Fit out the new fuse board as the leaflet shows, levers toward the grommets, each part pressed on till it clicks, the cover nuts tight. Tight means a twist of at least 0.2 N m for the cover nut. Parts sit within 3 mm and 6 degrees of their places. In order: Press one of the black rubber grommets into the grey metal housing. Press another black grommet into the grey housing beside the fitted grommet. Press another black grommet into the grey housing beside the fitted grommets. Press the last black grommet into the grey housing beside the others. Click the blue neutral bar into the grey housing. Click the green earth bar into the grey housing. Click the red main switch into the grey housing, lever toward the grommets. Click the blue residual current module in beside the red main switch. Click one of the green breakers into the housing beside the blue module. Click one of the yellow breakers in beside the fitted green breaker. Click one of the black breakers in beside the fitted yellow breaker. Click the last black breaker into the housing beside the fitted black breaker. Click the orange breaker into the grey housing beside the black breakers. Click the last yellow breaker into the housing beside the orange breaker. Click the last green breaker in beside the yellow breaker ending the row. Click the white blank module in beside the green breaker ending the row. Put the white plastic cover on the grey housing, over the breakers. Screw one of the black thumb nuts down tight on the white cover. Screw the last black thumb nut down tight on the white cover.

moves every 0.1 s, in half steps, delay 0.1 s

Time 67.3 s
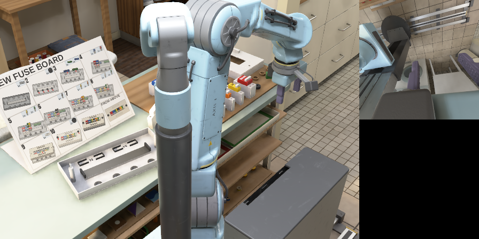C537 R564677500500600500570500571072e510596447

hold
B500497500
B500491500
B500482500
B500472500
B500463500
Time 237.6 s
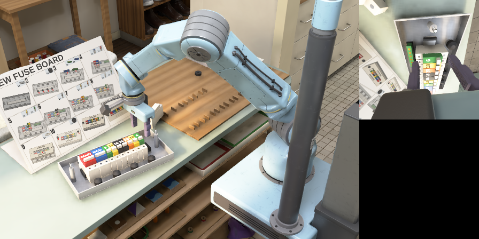C537 R463718532500600501569500428055e511620488

R509500528504440498500
R511500527502440498500
R511500529502442496500
R509500526504442496500
R509500526504442496500e503496524
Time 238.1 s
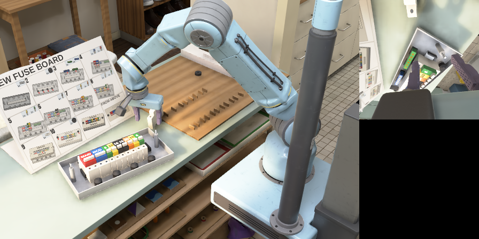C537 R466718540501600504597499476060e513617498

R511500527502442494500
R509500528502442494500
R509500528502442494500
R511500527502442494500
R511500527502442494500
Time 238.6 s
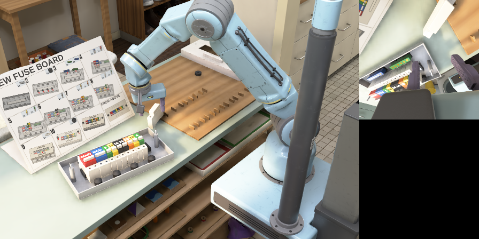C537 R468718547503600508595495532060e515615505

R511500529500442494500
R509500528500444492500
R509500526502442492500
R509500522502446494500
R509500520500458494500
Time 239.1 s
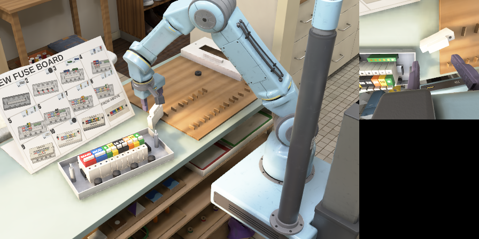C537 R470718555504599511563489577060e517614513

R505500514500472496500
R502500506500488498500
hold
hold
hold
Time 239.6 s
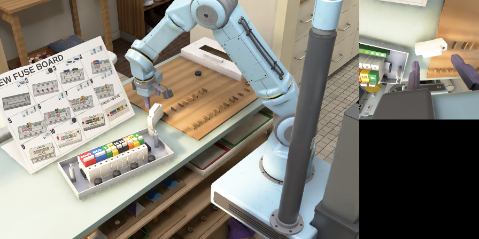C537 R472718558505599512544487589060e518614517

hold
R504516502
R508532506500502500500
R508538508
R506534508
R504528508
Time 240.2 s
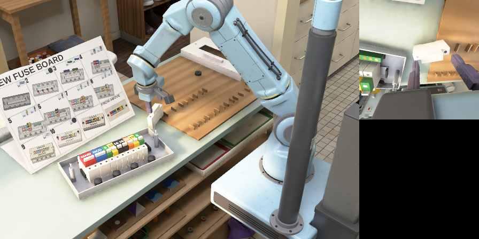C537 R473724559505599512545487588060e516616518

R504524506
R502514504
hold
R500500500
R500500498500500500460
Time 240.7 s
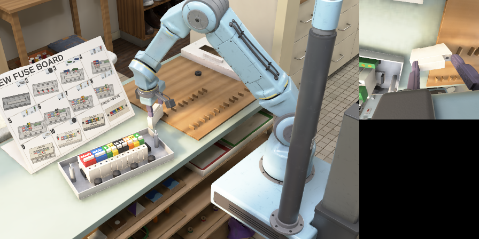C537 R473728560505599512545487588060e513618520

R500500500500500500460
R500500500500500500460
R500500500500500500460
R500500500500500500490
R500500500500500500490
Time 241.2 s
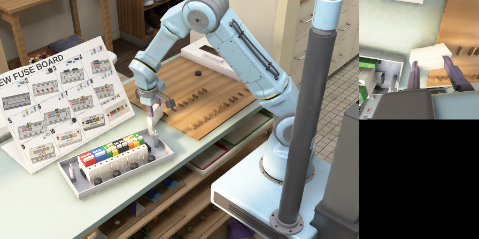C537 R473728560505599512545487588043e513618520

R500500500500500500490
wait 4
R500474500
R500444500
R500418496500498500500
R498408490498492498500e547464474
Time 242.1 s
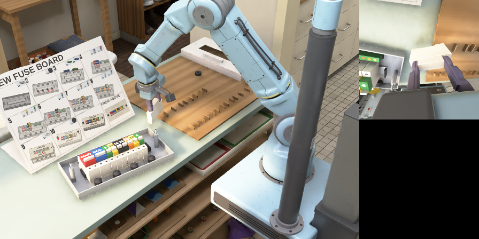C537 R474720560505599512545487588043e517615519

R498420468496474498500
R497440442492454498500
R497464430490444498500
R497484428490444498500
R497494426490444498500
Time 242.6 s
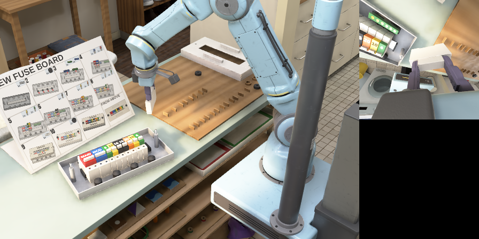C537 R473704548503600508511492599043e529607514

R497498426490442500500
R497500428492444502500
R497502428492444502500
R497506438492452502500
R498510454494462502500
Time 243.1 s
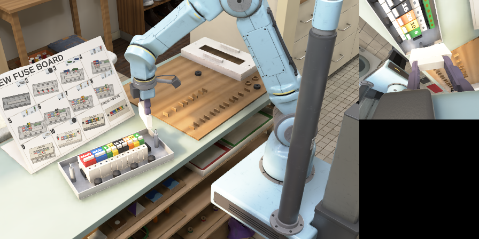C537 R472704528501600501459499591043e534604512

R499516474496478502500
R500518490
R500514500500500500500
hold
hold
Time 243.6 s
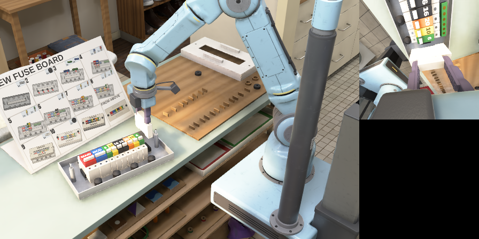C537 R472707523500600499447501585043e533604512

R500500500
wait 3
R498526500
R498552498502500502500
R496562498
R498558498
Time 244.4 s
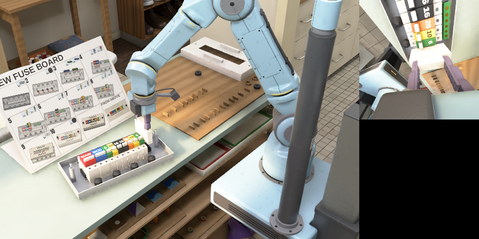C537 R472715523500600500447500585043e530606512

R498552500500500500500
R500542500
R502532500
R500522500
R500520500
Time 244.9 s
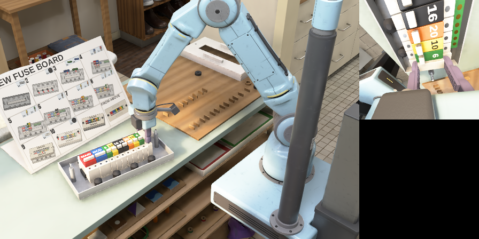C537 R472726522499600500446500584043e521611513

R500522500
R500520500
hold
hold
R500508500
R500498500500500500500
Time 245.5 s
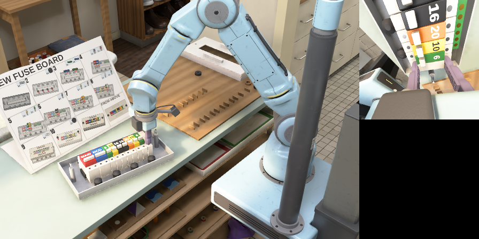C537 R472727522499600500446499584043e520612513

hold
R500496500
hold
hold
R500498500500500500515
R500498500500500500511
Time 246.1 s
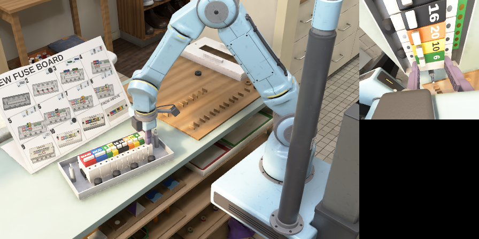C537 R472727522499600500446499584043e521612513

hold
hold
hold
R500498498
R502486498
R502462498e525482485
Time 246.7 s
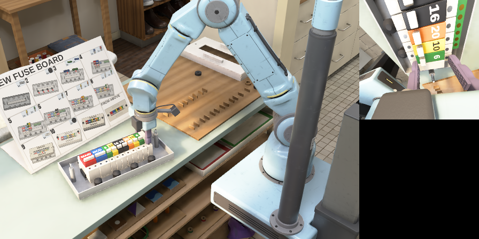C537 R472726522499600500446499584054e521612513

R509452518500506500500e534478494
R522462553500516500500
R534478586500522500476
R541490598500526500500
R543496600500528500500
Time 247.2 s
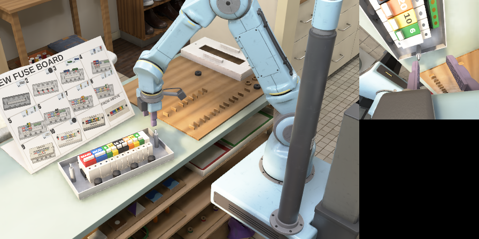C537 R477717535499600500457499590046e529607515

R543500602500528500500
R545500604500528498500
R543500602500528498500
R543500604500528500500
R545500604500528500500
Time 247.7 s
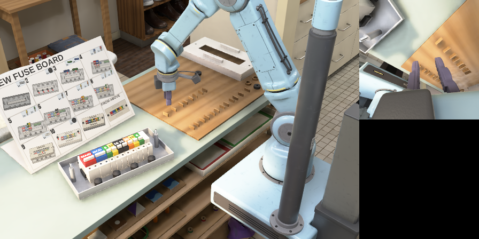C537 R489717563499600500483500599030e532607527

R545502602500528500500
R543502602500528500500e498516544
R543500604500530500500
R543500604500528500500
R545502604500528500500
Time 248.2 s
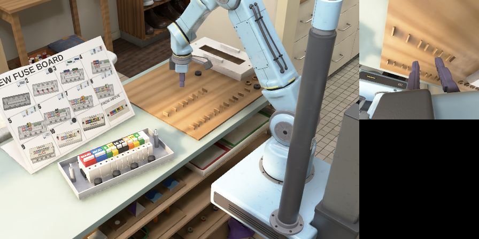C537 R501717591499600500510500599030e533611540

R545502602500528500500
R543500602500528500500
R543500604500530500500
R543502602500528500500
R545502602500528500500
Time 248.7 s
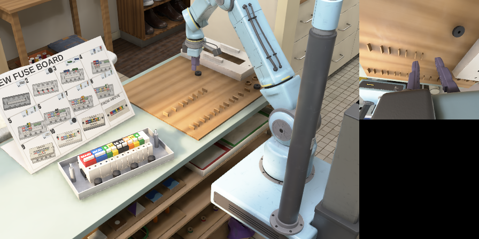C537 R512717619499600499536501593030e534619555

R545500600502528500500
R543502602502530498500
R543504602500528500500e505560564
R541504600500526500500
R538506586500524500500
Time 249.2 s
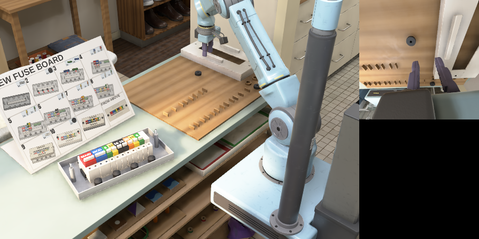C537 R524717647500600500560500580030e536632573

R527512563500518500500
R516510539500512500500
R507506518
hold
hold
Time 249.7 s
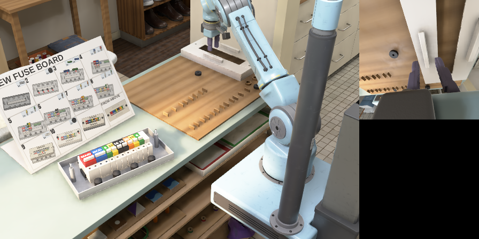C537 R529719659500600499569500572030e539644584

hold
hold
R504516500502500500500
R506532502
R506538502
R506536502
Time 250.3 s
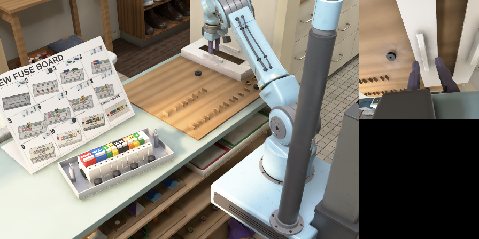C537 R530724660500600500569500572030e539644584

R506532502
R504526502
R502514502
R500504500
hold
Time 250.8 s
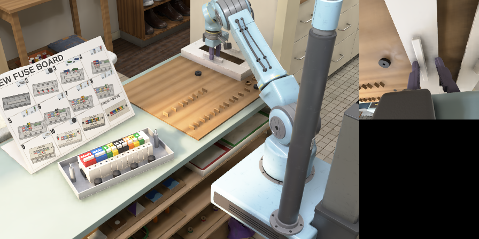C537 R531730660500600500569500572030e540648586

R500500500500500500470
R500500500
hold
hold
hold
hold
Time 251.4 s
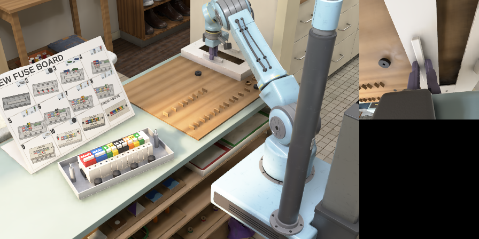C537 R531730660500600500569500572012e539648586

hold
hold
R500474500
R498444500
R500412502
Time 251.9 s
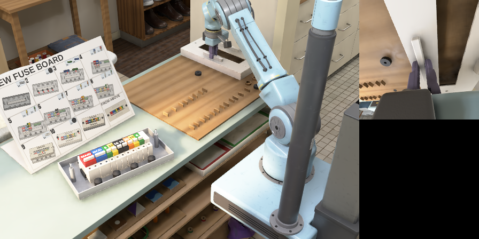C537 R531727660500600500569500572011e540647586

R500396502
R498390498502498500500
R494390490502496500500
R485402469500492500500
R474414449500486498500
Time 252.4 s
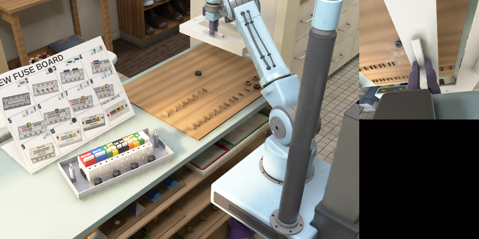C537 R530699659500600501568500573011e543637580

R463434426500482498500e483436429
R458458412500480500500
R454478404500478500500
R453488400500476498500
R451494400500476498500
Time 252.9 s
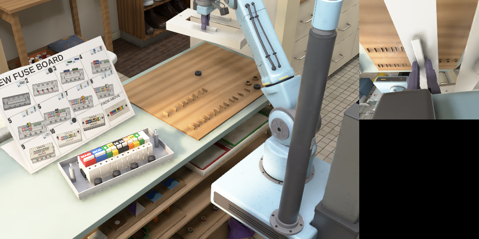C537 R520687636499600500553500585011e540620562

R453498402502476500500
R455498402502476500500
R453498402500476498500
R451498402500478498500
R451498400500478500500
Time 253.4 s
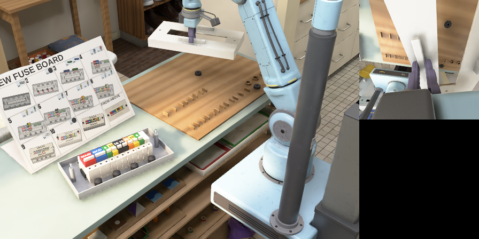C537 R507687609500600500533500594011e541609543

R453496400500476500500
R453496402500476500500
R453498402500476500500
R453498400500476500500
R453498400500478500500
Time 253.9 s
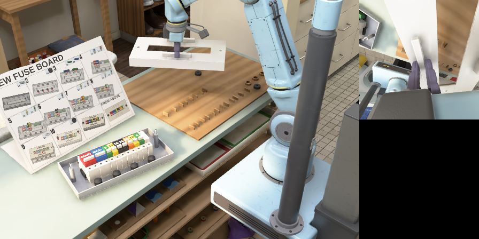C537 R494686582500600500511500599011e544603529

R453498402502478500500
R454498404502476500500
R453498400500476500500
R453498400500476500500
R453498402500476500500
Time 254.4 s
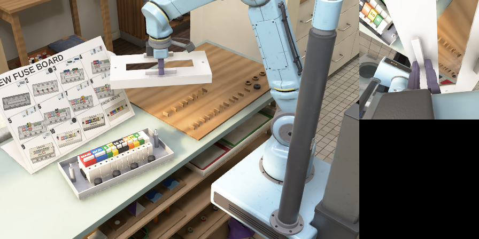C537 R482686555500600500489500599011e545600519

R453498400500476500500e485502469
R453498402500478500500e481504469
R453498400500476500500
R453500402500476500500
R455504402500478502500
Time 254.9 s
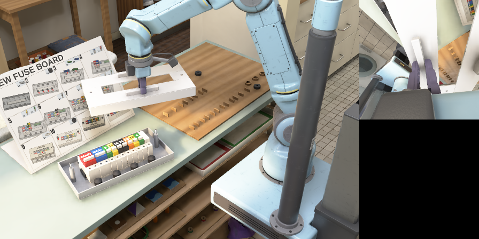C537 R469686528501600500467500594011e541601512

R453508400500478502500
R456518408502478500500
R462532418502480500500
R473552441500486500500
R484568465500492502500
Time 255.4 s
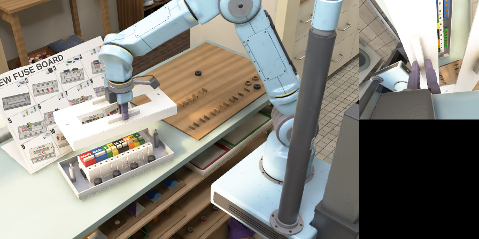C537 R458692503500600501449500586011e531605506

R493576486
R500570496
R502550502
R500528504
R502512502
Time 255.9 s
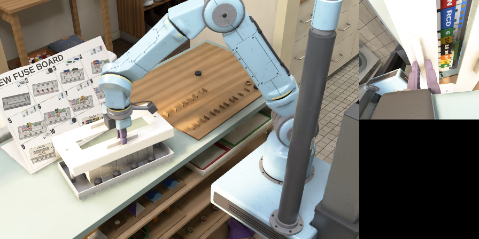C537 R456709500500600500447500584011e522610505

hold
hold
hold
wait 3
R498516500502500500500
R496530500
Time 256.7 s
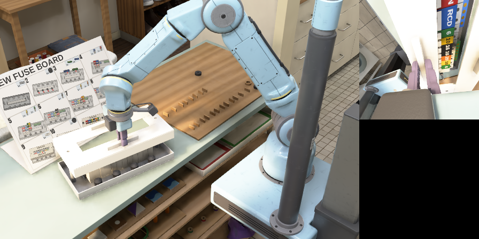C537 R456710501500600500447500585011e521611505

R496532500502500500500
R500524500
R502520500502500500500
R500518500
R500510500
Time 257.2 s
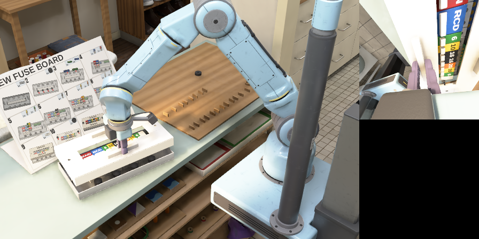C537 R456718501500600501447499585011e517614504

hold
hold
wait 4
R500506500
R500512500
R500516502
